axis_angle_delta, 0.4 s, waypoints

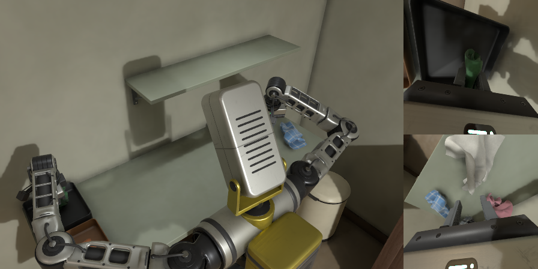R 344 -409 157, 20 -13 -97, 55 84 0, 44. L 594 357 73, 30 -2 -95, 95 -5 30, 20. Base. Camera -303 468 917, 61 -52 -60, -65 -76 0

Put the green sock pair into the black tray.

right position: 0.0 0.0 0.0; rotation: 0.50 -0.56 -0.66 0.3
left position: -2.1 0.2 -2.0; rotation: 0.08 1.00 0.00 10.4; gripper: 1.9
